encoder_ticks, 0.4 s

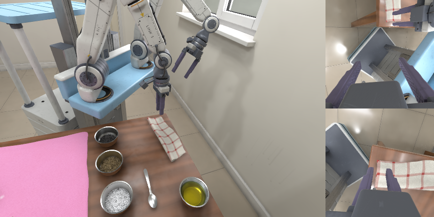R joints -28 12 141 -4 26 -20, 524 -66 808, 3 -2 -100, 78 -63 4, 26. L joints 3 10 120 23 73 -53, 544 111 929, -31 -39 -87, -54 -68 50, 80. Torso joints 581. Camera 759 -596 1276, -30 72 -62, 90 43 7
1733,2187,3651,2000,2345,1823,26,2088,2162,3408,2307,2876,1442,80,581

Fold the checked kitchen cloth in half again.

1730,2237,3663,1989,2283,1838,26,2087,2162,3408,2307,2876,1442,80,581
